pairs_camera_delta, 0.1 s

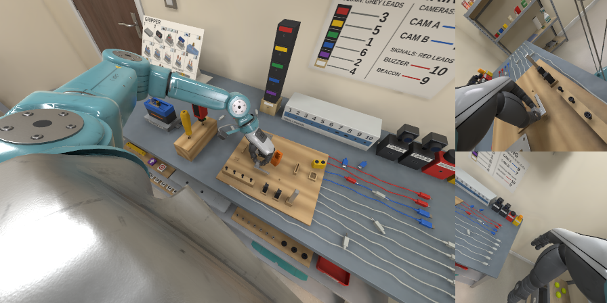R 546 229 29, 0 61 79, 71 -56 43, 96, tips 15 -12 123, 21 106 124, 4 106 125. L 109 35 621, 0 61 79, -87 -39 30, 0, tips 15 -37 124, 16 -59 125, 6 -44 69. Base. Head 45 52. Camera 568, 0 -61 -79

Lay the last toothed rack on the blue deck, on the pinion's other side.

R: position x=+0 y=+0 z=+0 thumb thumb_x=+0 thumb_y=+0 thumb_z=+0 | L: position x=-3 y=-21 z=-25 rotation rx=-0.3 ry=-3.3 rz=-4.3 grip=+1 thumb thumb_x=+1 thumb_y=-14 thumb_z=-5 index index_x=+2 index_y=+13 index_z=-5 middle middle_x=+0 middle_y=+0 middle_z=-3
